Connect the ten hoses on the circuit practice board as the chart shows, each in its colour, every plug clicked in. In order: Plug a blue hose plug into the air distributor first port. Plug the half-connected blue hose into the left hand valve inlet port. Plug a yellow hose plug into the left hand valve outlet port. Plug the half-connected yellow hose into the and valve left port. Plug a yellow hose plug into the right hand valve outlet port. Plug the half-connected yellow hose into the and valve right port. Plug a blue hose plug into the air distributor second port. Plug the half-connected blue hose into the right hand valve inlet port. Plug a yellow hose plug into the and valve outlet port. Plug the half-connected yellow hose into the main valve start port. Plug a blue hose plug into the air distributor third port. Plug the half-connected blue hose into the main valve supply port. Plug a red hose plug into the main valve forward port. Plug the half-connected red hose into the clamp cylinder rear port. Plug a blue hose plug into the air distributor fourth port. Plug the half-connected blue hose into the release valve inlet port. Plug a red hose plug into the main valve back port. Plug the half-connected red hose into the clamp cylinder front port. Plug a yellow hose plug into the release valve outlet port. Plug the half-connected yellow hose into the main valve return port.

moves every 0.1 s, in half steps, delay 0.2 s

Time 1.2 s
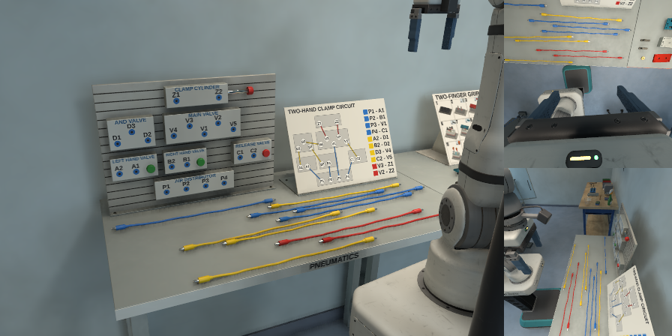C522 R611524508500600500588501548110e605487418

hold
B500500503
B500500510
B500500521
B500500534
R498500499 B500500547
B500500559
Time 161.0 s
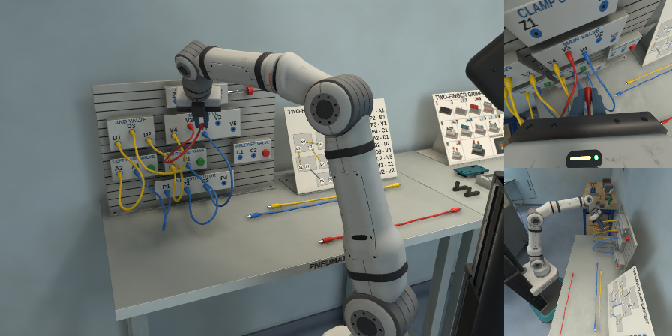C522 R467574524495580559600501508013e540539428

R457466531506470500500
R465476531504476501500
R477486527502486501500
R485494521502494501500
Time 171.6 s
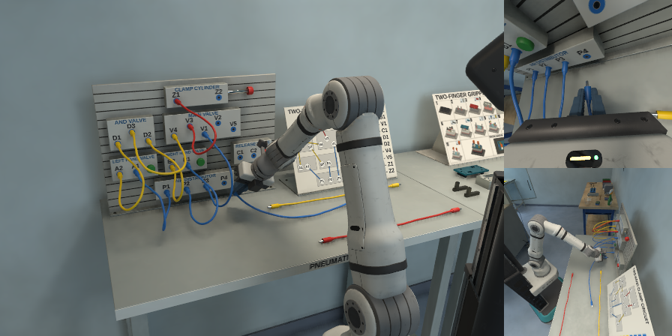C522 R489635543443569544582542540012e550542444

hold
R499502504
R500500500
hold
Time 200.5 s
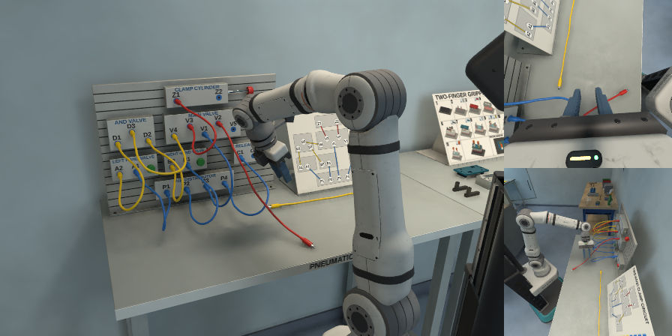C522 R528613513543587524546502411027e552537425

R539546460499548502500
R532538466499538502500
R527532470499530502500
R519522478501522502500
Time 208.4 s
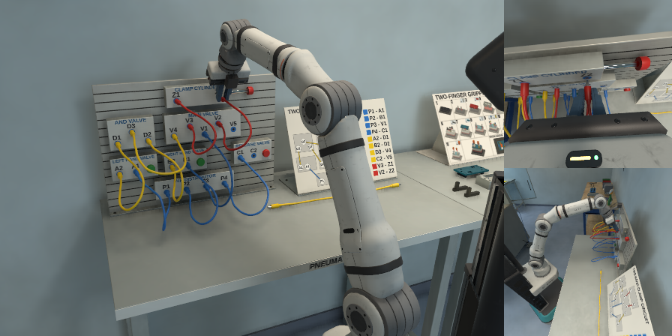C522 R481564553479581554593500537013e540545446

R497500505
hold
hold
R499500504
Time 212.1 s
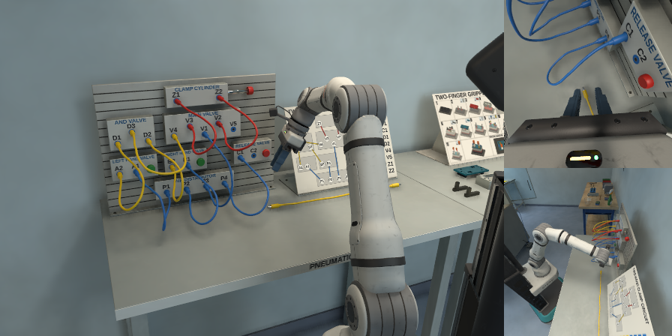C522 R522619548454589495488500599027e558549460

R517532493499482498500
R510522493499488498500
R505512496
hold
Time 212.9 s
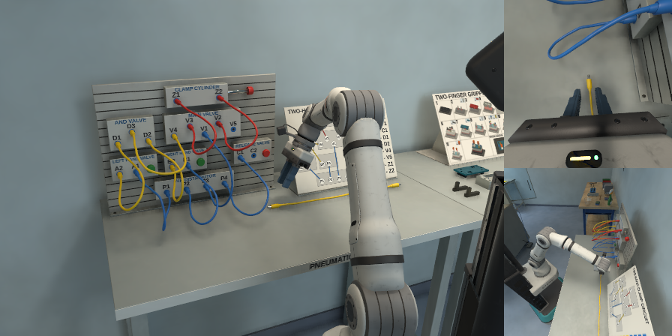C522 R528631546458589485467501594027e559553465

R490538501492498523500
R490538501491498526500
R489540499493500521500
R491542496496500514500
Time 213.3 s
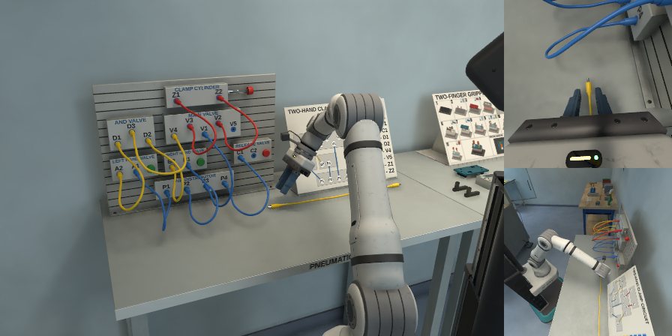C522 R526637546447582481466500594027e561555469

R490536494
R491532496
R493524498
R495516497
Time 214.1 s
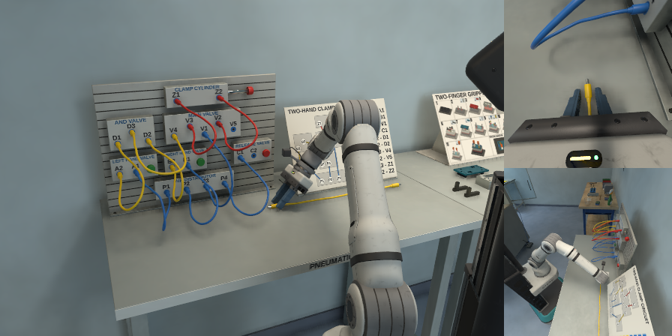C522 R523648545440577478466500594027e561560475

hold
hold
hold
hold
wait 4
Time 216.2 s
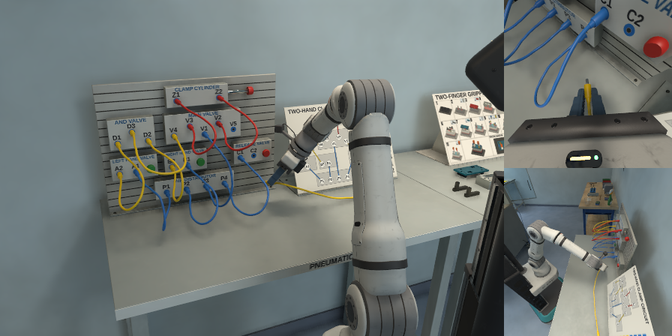C522 R518628548445581520537501593012e559544450

R493466512505556503500
R490470509505554503500
R485472506505548505500
R483476507505540505500
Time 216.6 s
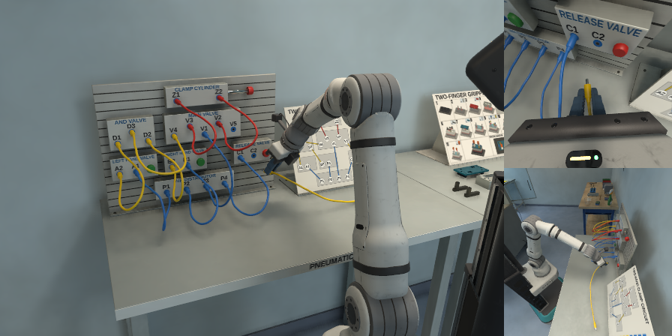C522 R516620551459581542572501569012e557540440

R484484511505532503500
R483490515505526503500
R485496519504518501500
R487500520502508501500
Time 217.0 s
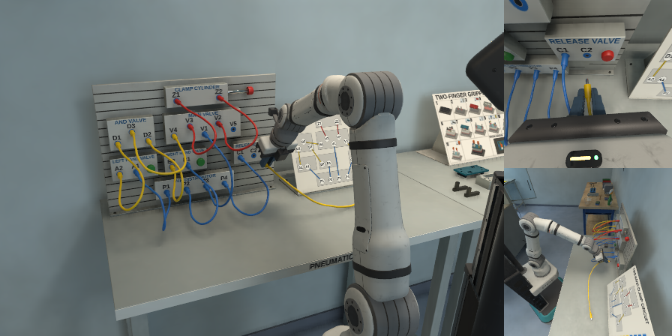C522 R513615552472578556590500545012e555539435

hold
R499500504
hold
R500500500500502500500
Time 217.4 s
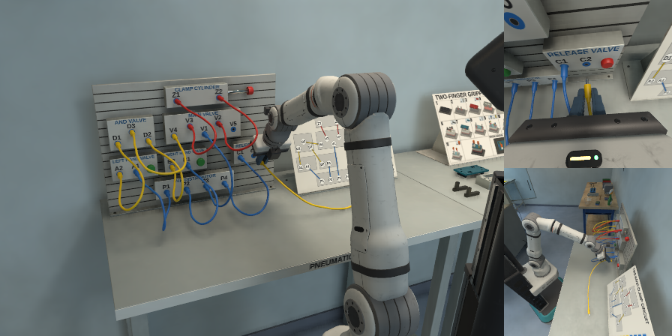C522 R511615556476577559593500537012e553540438

R500500500
hold
hold
R497500511
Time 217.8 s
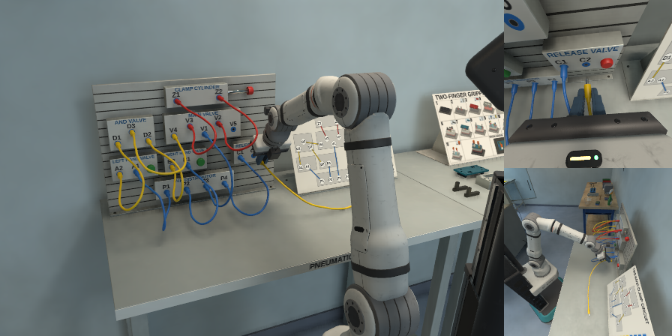C522 R511615556476577560593500537012e553540438

R493500521
R491502526
R490500524
R493498521
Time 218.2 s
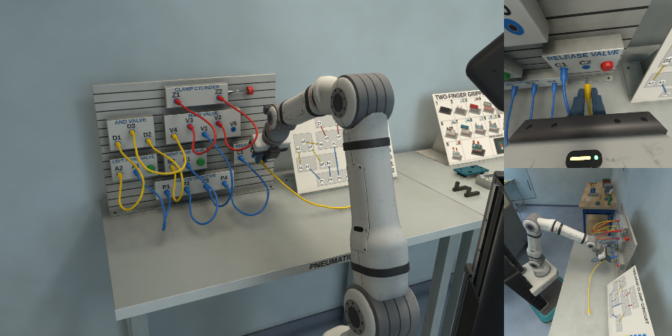C522 R510615558476577560593500537012e553540440

R495498518
R496498514
R495498512
R495500512
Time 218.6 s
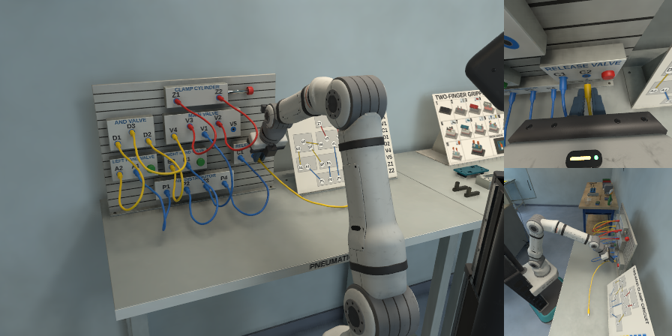C522 R508615563476577560593500537012e551542444

R497502511
R498502509
R500500506500500500500
hold
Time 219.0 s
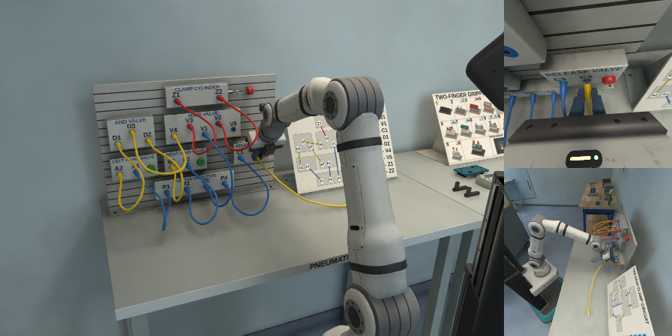C522 R507615565476577559593500537012e550543446

hold
hold
R498500507
R497500511
R494500516
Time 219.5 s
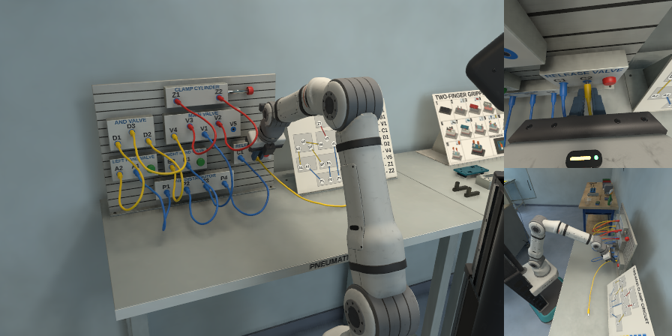C522 R507615565476577559593501537013e550543446

R495500518
R493500519
R493500519
hold
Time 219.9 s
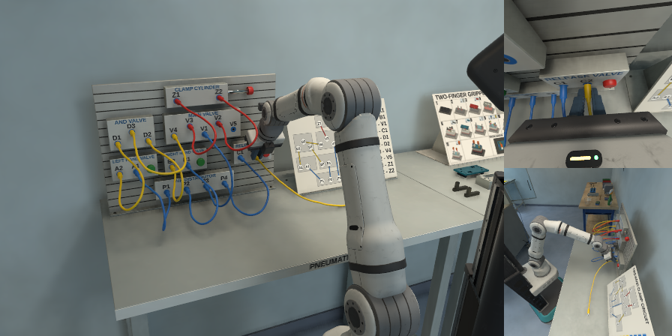C522 R507615567476578558593501537013e550544448

R494500516
hold
hold
R495500512
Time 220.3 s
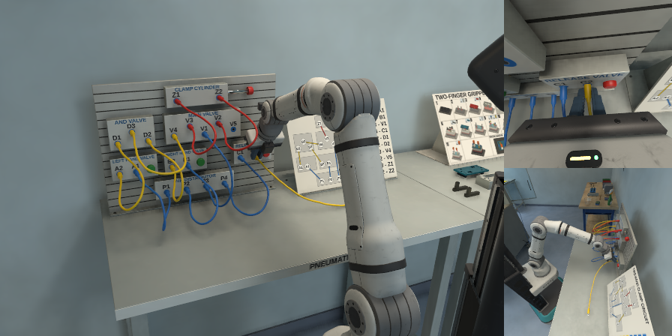C522 R507615567477578558593501537012e549544448

R496500507504500501515
R498500507
hold
R500500500
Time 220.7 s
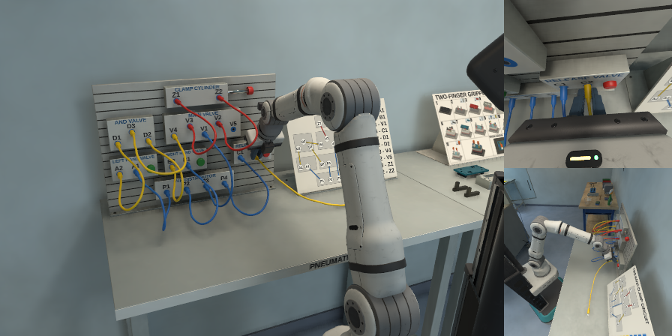C522 R506614567477578559593500537017e549544448

R501496496
R511484487500504500500
R526472474498510501500
R551470459494524500500
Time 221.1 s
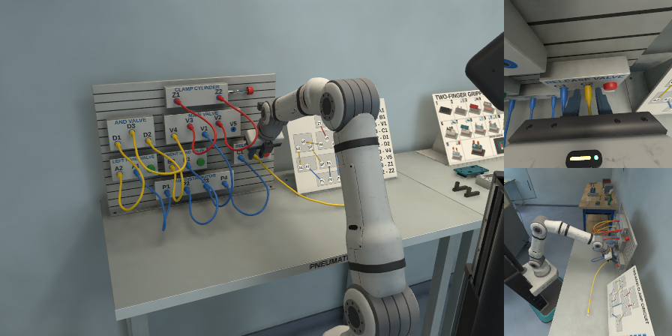C522 R506614567476577559593500537027e550544448

R577478449491540498500
R604492448487556499500
R621502451486566502500
R630508459486572502500
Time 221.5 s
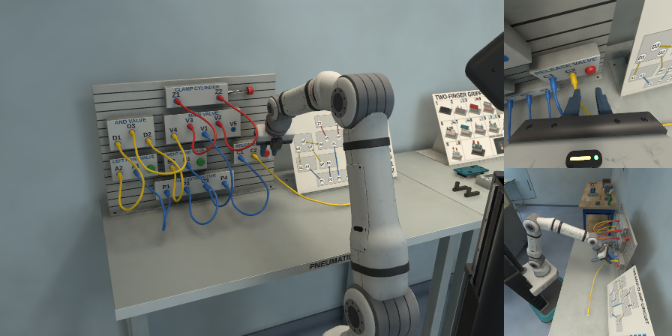C522 R519609558489580559599501516027e553540439

R631506463488574501500
R634502473490574501500
R635500478492576502500
R631500477492576502500
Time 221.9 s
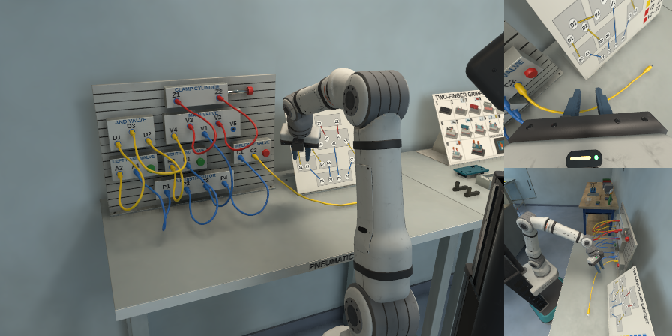C522 R546610550516585550594503465027e557538433

R623500471492574502500
R612502470494572502500
R604504472496568501500
R591504476496560501500
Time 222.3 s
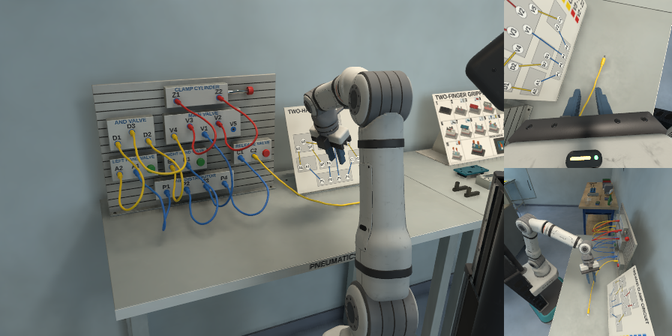C522 R572610544536588531562502422027e560538435

R577502478497550503500
R562500483499542502500
R549500484498534501500
R535500490498524499500
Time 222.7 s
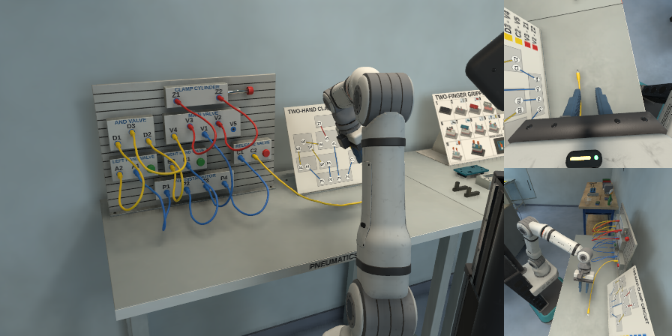C522 R590610539544589513526501403027e563540440

R524500495500516500500
R512500499500508500500
hold
hold
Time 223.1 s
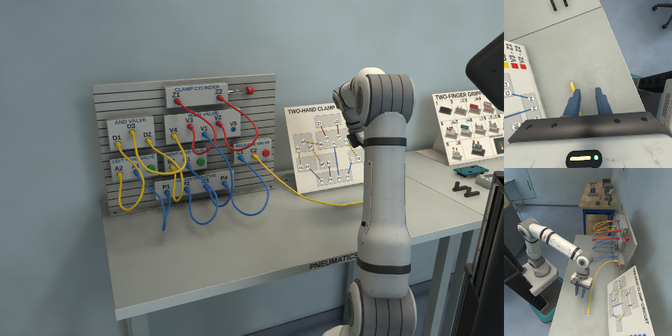C522 R597611538545589505510501400027e565541443

hold
R499522511501494496500
R499548525501488489500
R501574539502484485500
R504586545505480482500
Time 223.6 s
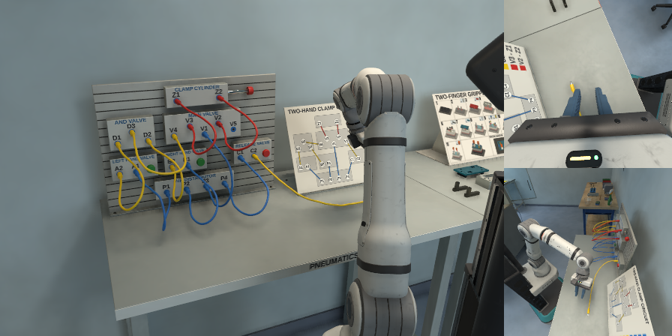C522 R597612538546589505511501401027e565541444

R504590545505478480500
R506584542505480482500
R506576536504482486500
R508566527504486491500
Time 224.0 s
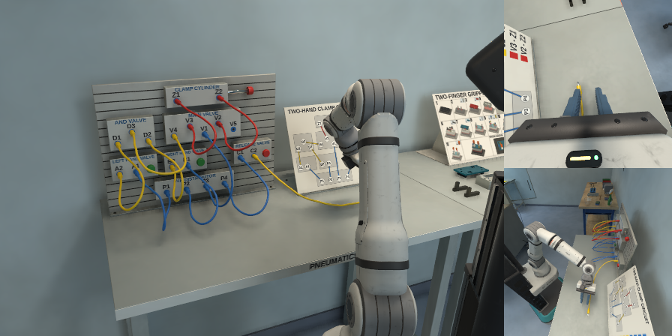C522 R598631548557581515526500403027e564547456

R509554516502492493500
R509542510
R507530504
R505520503
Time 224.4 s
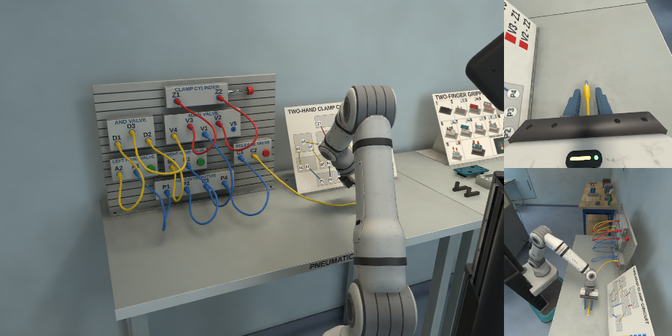C522 R600644553560577521533500406027e564550461

R502510501
hold
hold
R500500500500500500473
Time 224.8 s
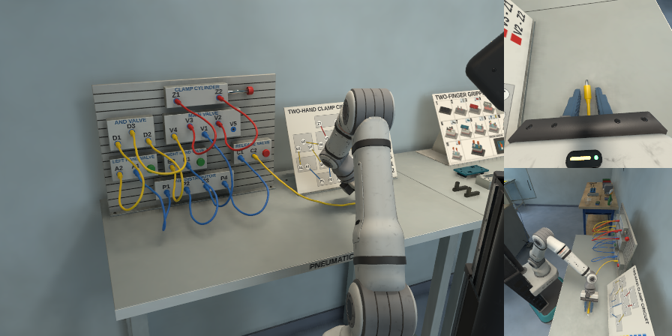C522 R601649554560577522534500406027e564552464

hold
hold
hold
hold
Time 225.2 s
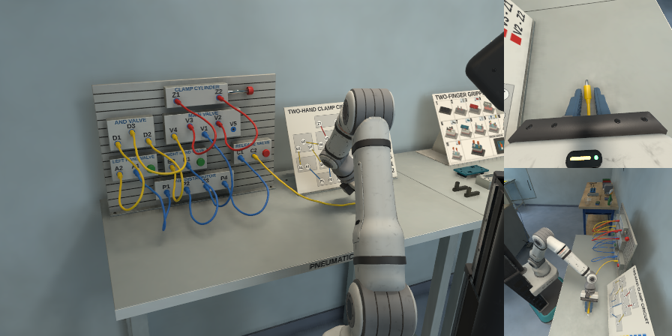C522 R601649554560577522534500406018e564552464

hold
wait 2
R494480500502496501500
R485462500503492503500
R464446498505482509500
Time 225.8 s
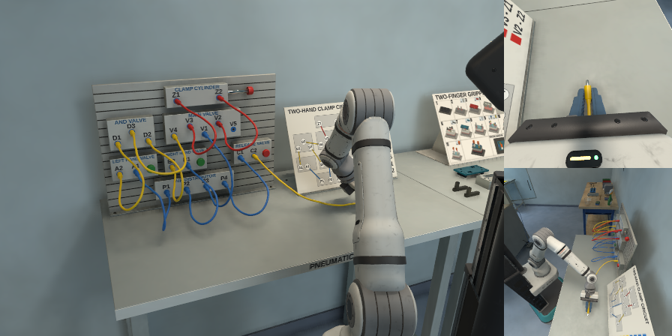C522 R601649554560577522534500406013e564552464

R442440500506470513500
R418434498509458518500
R403436496510452520500
R395438495510448522500
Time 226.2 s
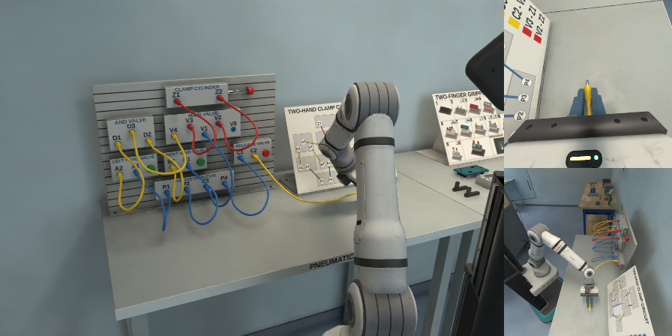C522 R594638554553579532546505411013e563546454

R390438494512448521500
R387438490514448519500
R383438490512448520500
R382436494512450520500
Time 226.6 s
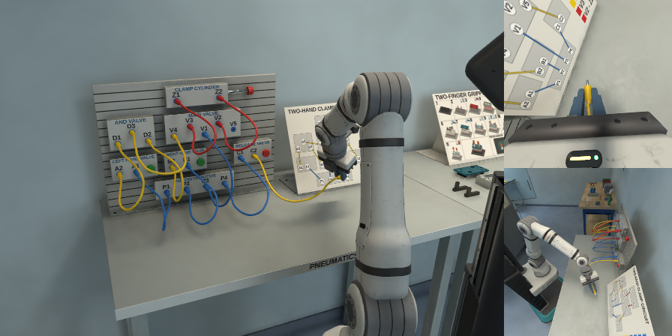C522 R569623552522581555575522438013e562538433

R383438498512452520500
R381442498510454520500
R379444497508454523500
R378444495508452523500
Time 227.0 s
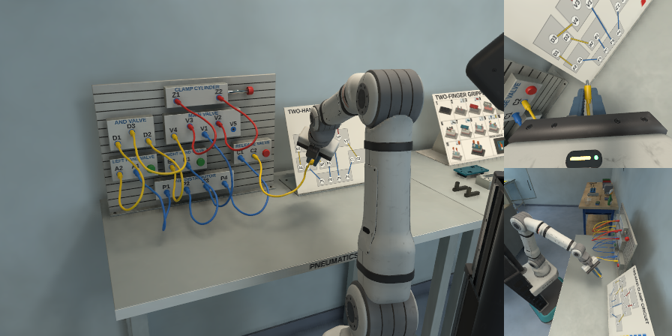C522 R548612551494577563587535466013e561536426

R379446493507452525500
R389452490505456526500
R399456487503458526500
R411464486503462524500
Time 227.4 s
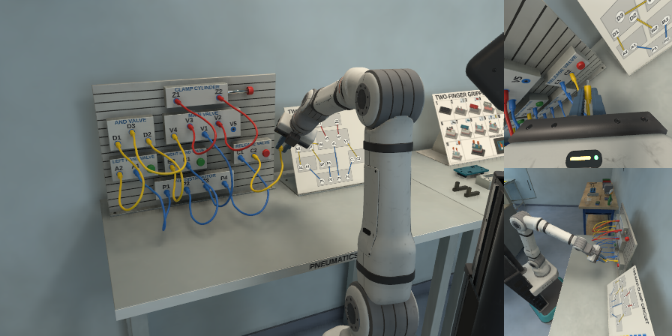C522 R522600550462570560587550498013e560536425

R423470491500468521500
R435480498499476517500
R447486505500482515500
R463494510499488511500
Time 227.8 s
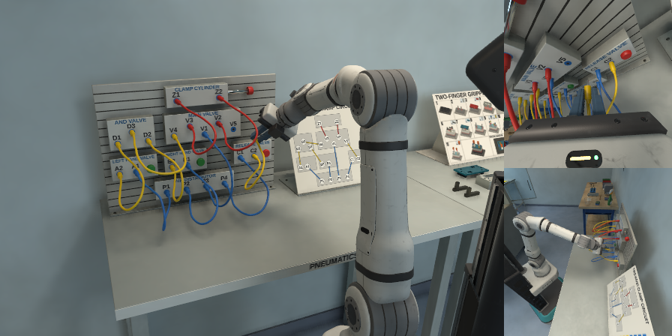C522 R503592547436561548575563520013e559537430

R477498515499494504500
R488502510
hold
hold
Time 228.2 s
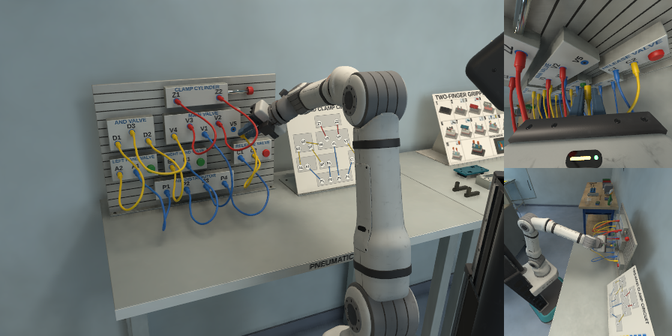C522 R495590549428556541568568527013e557539436

hold
hold
hold
R495498512498496501500
R490498524496494499500
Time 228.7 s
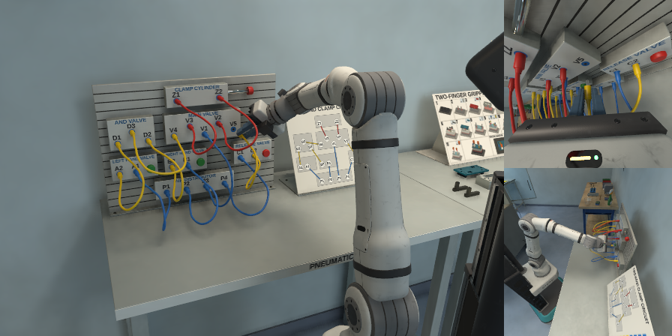C522 R495590549428556541568568527013e557539436

R490500530
R489498526
R491496521
R493500519
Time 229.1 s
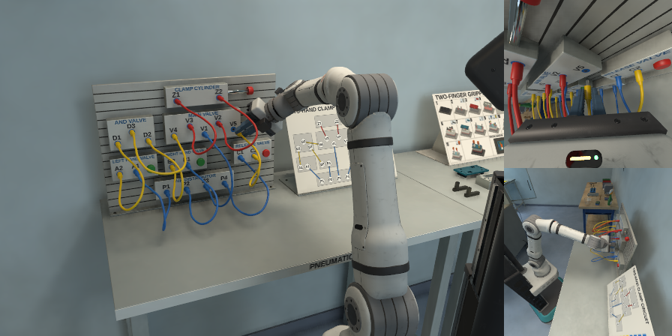C522 R493590554427557538568568527013e556541441

R494498516
R495498512
R495498512
R496500509
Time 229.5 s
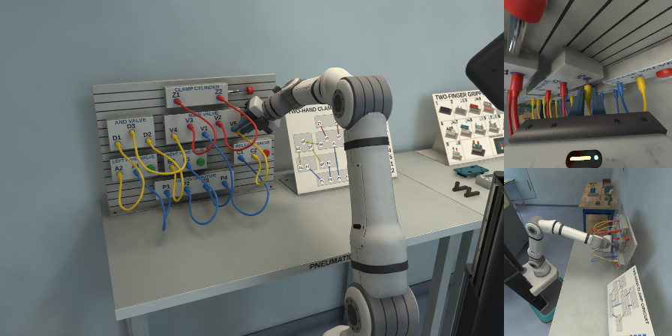C522 R491590558427557538568568527013e555542445

R498500507
hold
hold
hold
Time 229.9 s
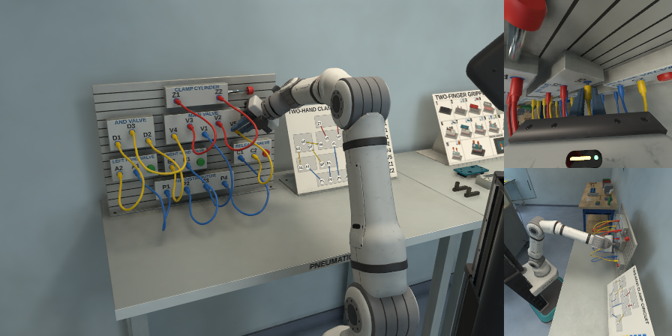C522 R491590559427557538568568527013e554543447

hold
R498500507
R495500512
R494500514
R494500514
R492500517
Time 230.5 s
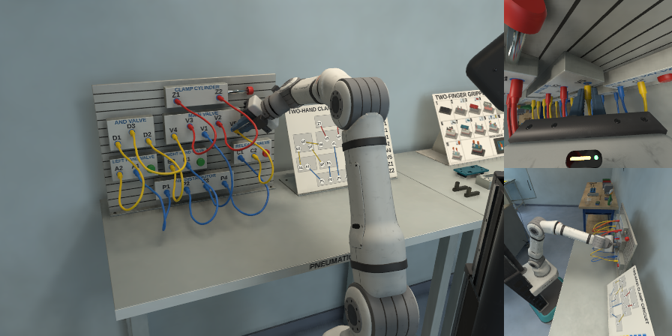C522 R491590560427557538568568527013e554543448

R493500519
hold
hold
R495498512
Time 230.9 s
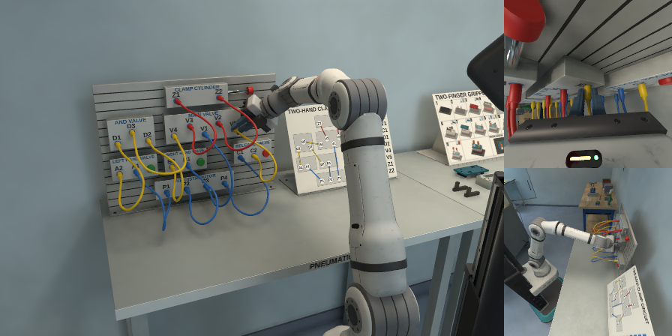C522 R490590561427558537568568527013e554544450

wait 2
R496500509
R497500505502502501514
R499500504
hold
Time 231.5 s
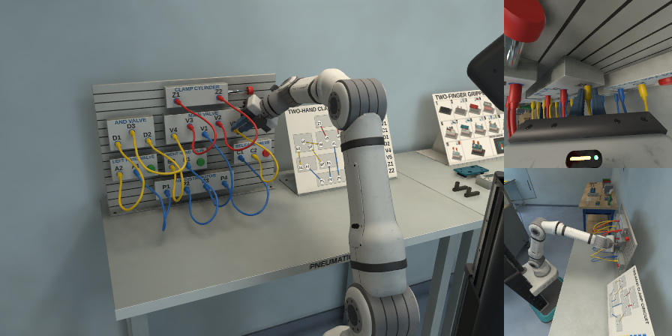C522 R490590561427558537568568527013e554544450

hold
hold
hold
R502498499
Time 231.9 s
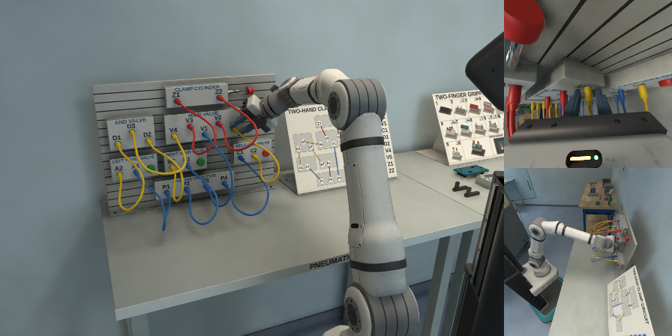C522 R490590562427557538568568527027e554544450

R514490492
R530480481501502498500
R548474464502504493500
R557476444504506486500
R564482424507508479500
